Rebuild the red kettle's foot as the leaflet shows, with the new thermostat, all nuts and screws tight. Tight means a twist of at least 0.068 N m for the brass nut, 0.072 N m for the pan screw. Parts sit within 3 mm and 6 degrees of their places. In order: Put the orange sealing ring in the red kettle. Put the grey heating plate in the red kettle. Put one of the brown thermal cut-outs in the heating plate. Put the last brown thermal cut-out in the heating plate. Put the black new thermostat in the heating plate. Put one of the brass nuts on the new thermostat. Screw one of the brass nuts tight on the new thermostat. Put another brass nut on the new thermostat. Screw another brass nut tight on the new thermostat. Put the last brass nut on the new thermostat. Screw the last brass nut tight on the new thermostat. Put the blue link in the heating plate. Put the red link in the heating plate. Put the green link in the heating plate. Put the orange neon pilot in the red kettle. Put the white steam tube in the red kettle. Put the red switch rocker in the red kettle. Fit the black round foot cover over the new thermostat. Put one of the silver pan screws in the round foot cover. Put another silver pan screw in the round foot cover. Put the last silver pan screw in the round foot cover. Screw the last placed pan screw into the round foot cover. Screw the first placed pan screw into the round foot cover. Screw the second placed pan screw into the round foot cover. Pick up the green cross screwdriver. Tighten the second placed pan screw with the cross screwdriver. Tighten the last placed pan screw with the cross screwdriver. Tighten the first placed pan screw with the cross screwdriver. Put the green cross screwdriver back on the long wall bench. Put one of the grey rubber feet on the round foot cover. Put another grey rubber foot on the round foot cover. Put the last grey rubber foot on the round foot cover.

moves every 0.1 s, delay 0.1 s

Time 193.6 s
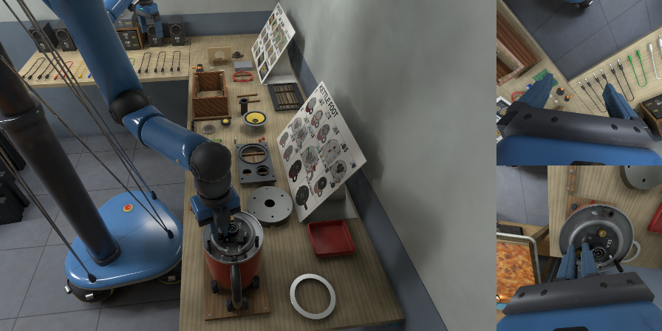C545 R474659351500600499590501543013e419610409 L381646608500600500420500560094e338612545

R497501501500477500500
R495500501500456500500
R497499498500448500500
R499499496500446500500
R501497496500445500500
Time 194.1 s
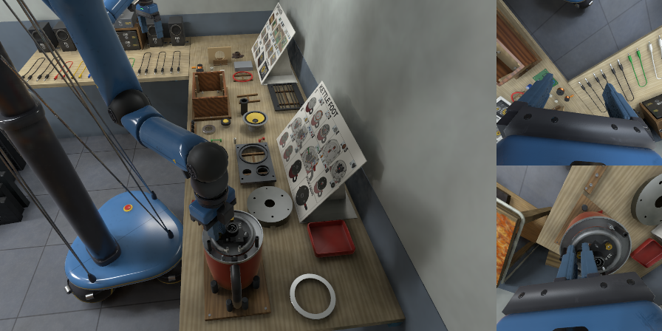C545 R473660351500600499554501584013e418611409 L381646608500600500420500560094e338612545

R503496496500445501500
R502497496500446501500
R500499497500446500500
R500502498500446500500
R501504498500449500500
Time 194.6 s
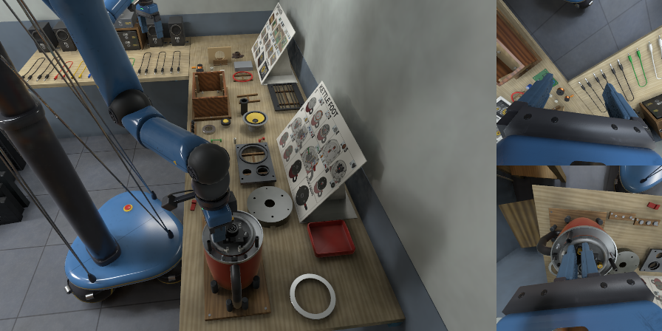C545 R473658349500600500454500589013e419610407 L381646608500600500420500560094e338612545

R501503498500469500500
R500501499500490500500
hold
hold
R500499500499500500487
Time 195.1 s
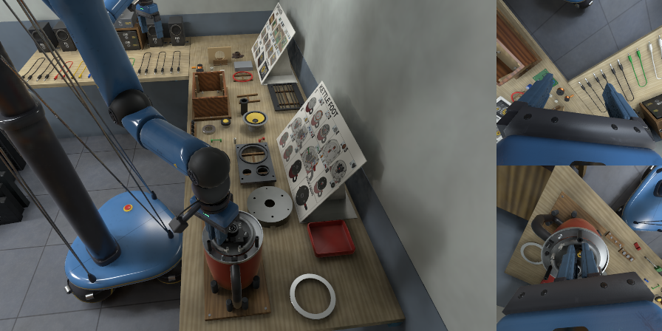C545 R474660348500600500418500557013e420610407 L381646608500600500420500560094e338612545

hold
R500500500500500500500
hold
hold
hold
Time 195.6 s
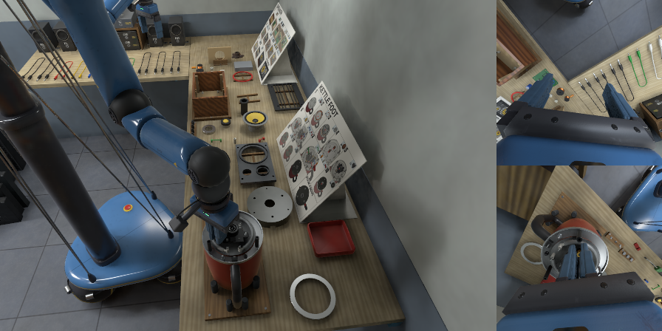C545 R473660348500600500418500557009e420610407 L381646608500600500420500560094e338612545

R500500500500504500500
R499499500500523500500
R499499501500544499500
R499499502500553499500
R499499503500554500500
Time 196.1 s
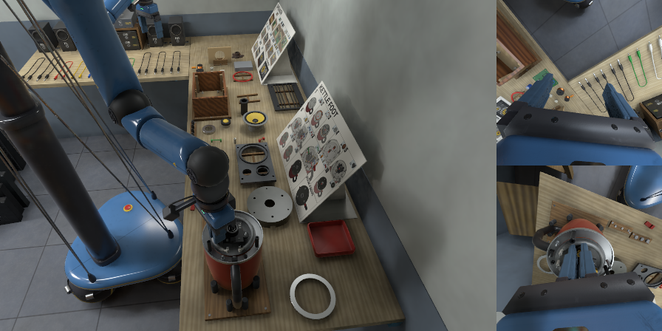C545 R473660349500600500451500587009e419610407 L381646608500600500420500560094e338612545

R500499503500554500500
R500500503500554500500
R501500503500554499500
R501500503500554499500
R502499503501555499500
